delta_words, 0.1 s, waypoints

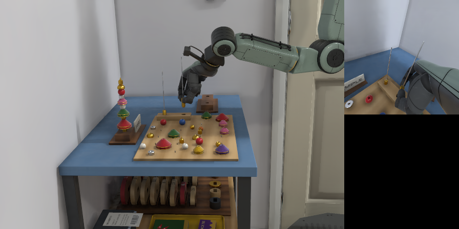R 23 332 1236, -33 94 -8, -24 0 97, 1, tips 22 41 128, 25 69 130, 8 53 78, -13 50 70. Base. Camera 1155, -1 29 96, 100 4 0

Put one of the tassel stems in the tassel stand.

R right 31 up 2 away 57 close 1t500503499i500497499m500500500r500500500 B499500500
